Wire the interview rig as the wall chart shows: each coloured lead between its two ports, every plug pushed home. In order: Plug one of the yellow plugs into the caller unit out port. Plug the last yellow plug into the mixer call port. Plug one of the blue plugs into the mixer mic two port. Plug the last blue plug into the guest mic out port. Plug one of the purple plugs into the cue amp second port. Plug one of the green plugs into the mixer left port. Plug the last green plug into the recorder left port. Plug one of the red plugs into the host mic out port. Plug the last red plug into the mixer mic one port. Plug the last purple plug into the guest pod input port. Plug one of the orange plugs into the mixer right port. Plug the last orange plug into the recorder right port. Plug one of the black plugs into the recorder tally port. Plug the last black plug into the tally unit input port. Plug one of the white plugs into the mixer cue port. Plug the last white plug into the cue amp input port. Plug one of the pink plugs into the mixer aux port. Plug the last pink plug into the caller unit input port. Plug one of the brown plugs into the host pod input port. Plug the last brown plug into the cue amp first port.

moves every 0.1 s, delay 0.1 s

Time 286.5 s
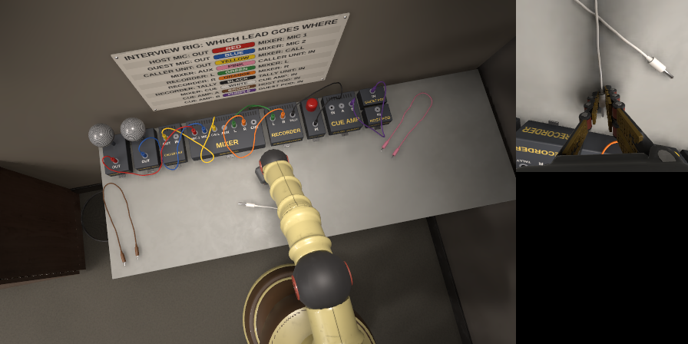C578 R509818314495600507412499452013e533678234

hold
hold
hold
hold
R502491499501497498500
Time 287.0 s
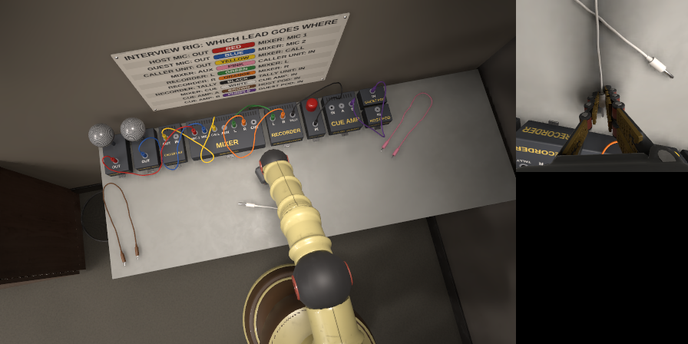C578 R509818314495600507412499452012e533678234

R502482500502494495500
R501478500503490493500
R501481498503487490500
R501484499503485489500
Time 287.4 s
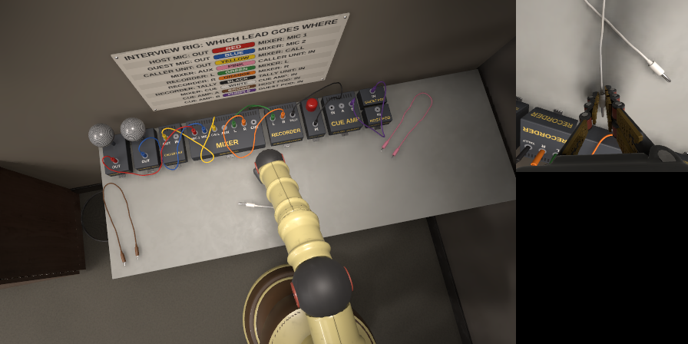C578 R510812314502599510419507442012e532674231

R500484500503484489500
R501485500503484489500
R501485500503485488500
R501484501503485488500
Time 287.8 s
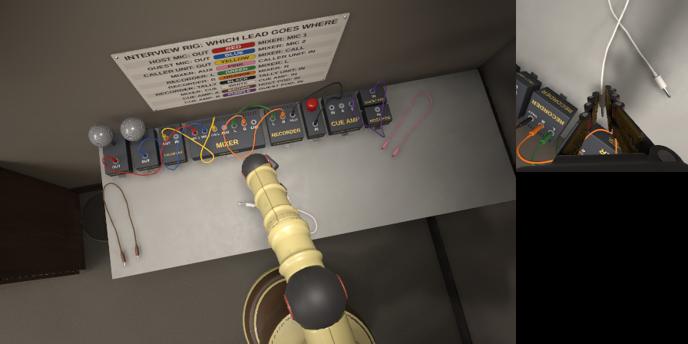C578 R510806314515597517437522426012e529672227

R500484501503485488500
R500485501503485488500
R499485502504486488500
R499484503504486488500
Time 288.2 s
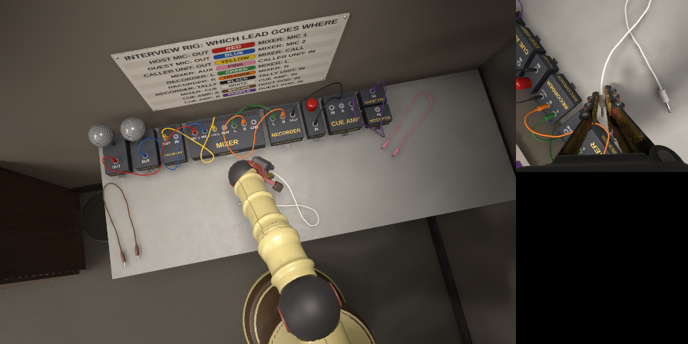C578 R510800315527593526460535415012e526670223

R499485504504485488500
R499485505504485488500
R498486506505486488500
R497487507505486487500
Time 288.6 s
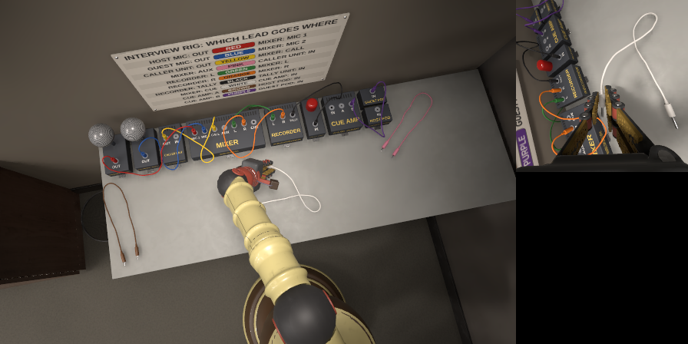C578 R509794318536585539486546412012e523669219

R498488508504486487500
R497487509505486487500
R497487509505486487500
R496489509505486487500
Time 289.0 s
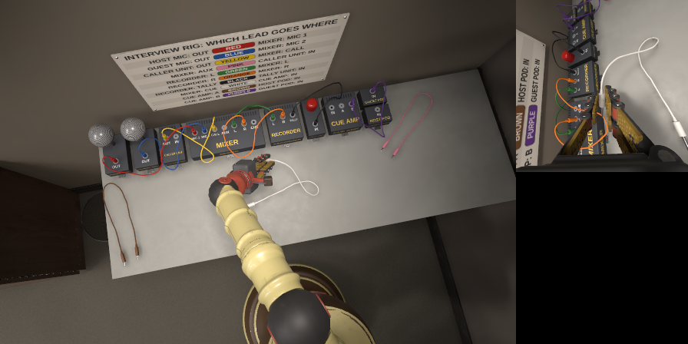C578 R507789322542574552514552416012e521670217

R495491510505486487500
R494492512505487487500
R494493513505487487500
R494492513506486487500
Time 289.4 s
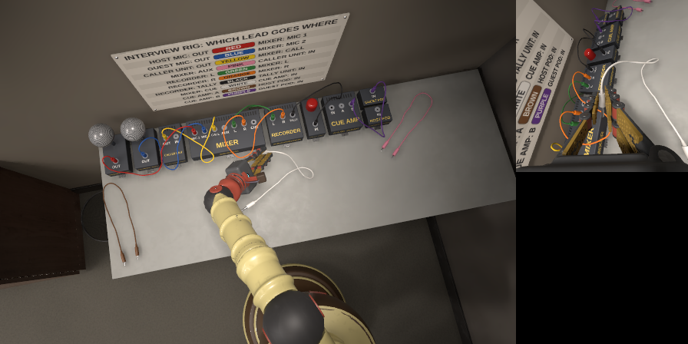C578 R504786328543560567543551426012e518674217

R494493512506486487500
R494493512506487487500
R494493513506487487500
R494494514506487487500
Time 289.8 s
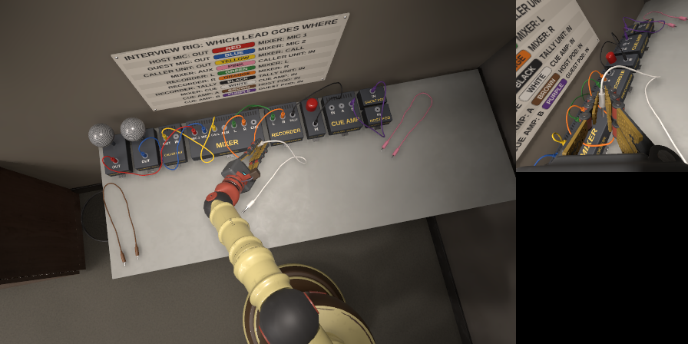C578 R501784333540548578564547439012e517677217

R495494515506487487500
R496496516506487486500
R496497517506487486500
R496498517506487487500
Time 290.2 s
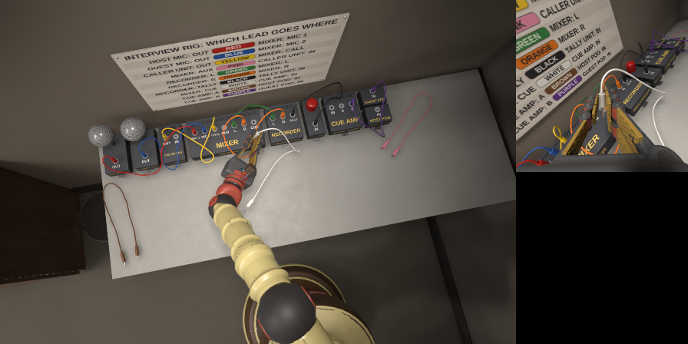C578 R498782340532533589582537457012e516682219

R497499517506487487500
R498501517506487486500
R500503517506487486500
R501505517506487487500
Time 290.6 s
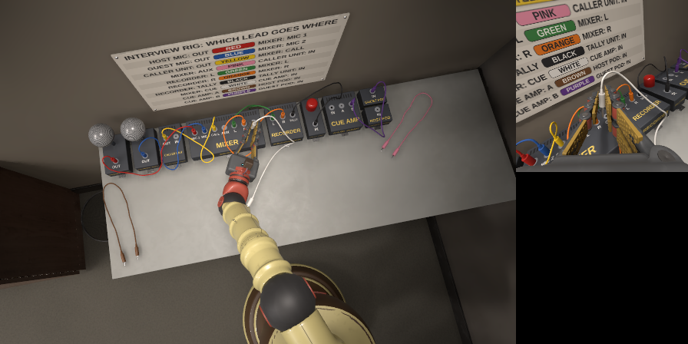C578 R496783348520520596595521476012e517688223

R502506517506487487500
R502507514506488488500
R502510510505490490500
R502515509503493494500
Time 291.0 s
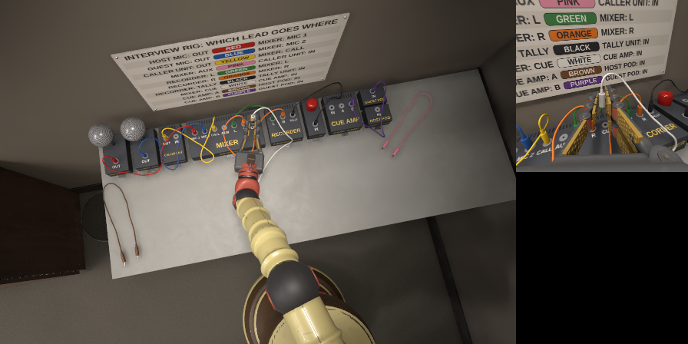C578 R496787356503508600600503496012e521698230

R502518508501497497500
R502517505
R502511502
R502505499
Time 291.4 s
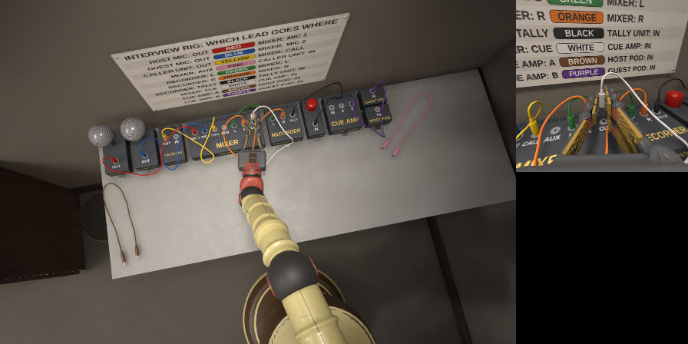C578 R496794359501507600600500499012e521703234

hold
hold
hold
hold
R501500500
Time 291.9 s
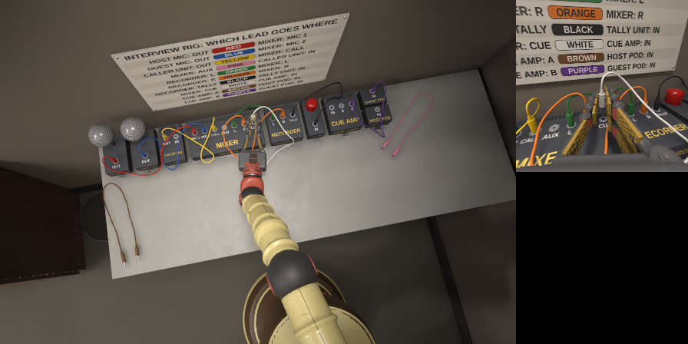C578 R496795359501507600600500499012e521704234

R501502500
R501503500
R501503499
R501503499
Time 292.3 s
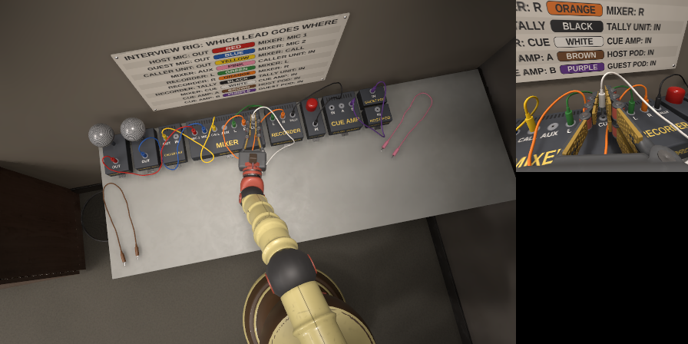C578 R496797359501507600600500499012e520706235

R501504498
R501504498
R500504499
R500504499
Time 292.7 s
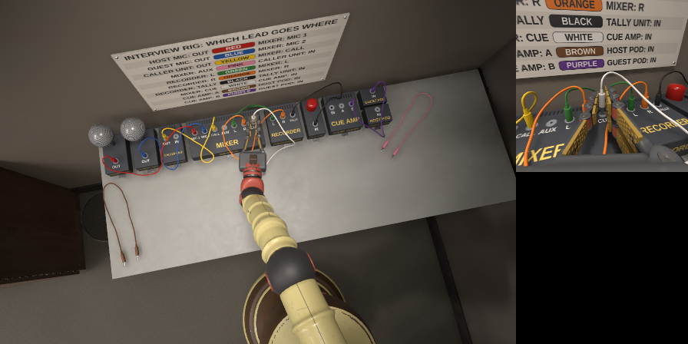C578 R496799359501507600600500499012e520707236

R500504498
R500505498
R500506498
R501506497499499500500
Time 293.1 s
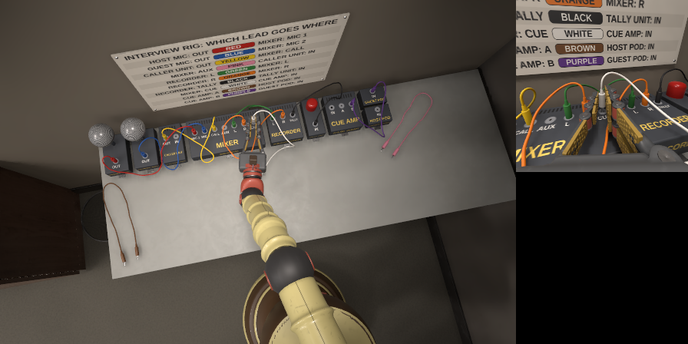C578 R496801359501507600600500499012e520709237

R501506496
R502508496498500501500
R502509496
R502511495497500500500
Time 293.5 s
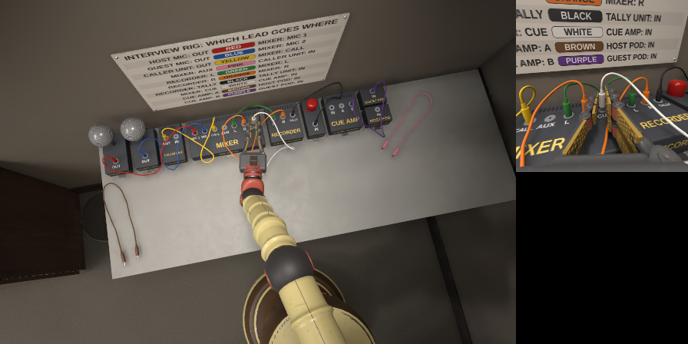C578 R496802359501506600600501499012e520710237

R501513495
R502513495
R502512495
hold
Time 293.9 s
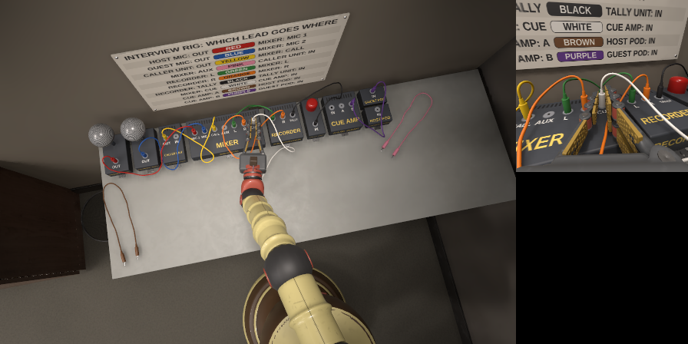C578 R496805359501506600600500499012e519712238

hold
hold
hold
R501502496e502501496
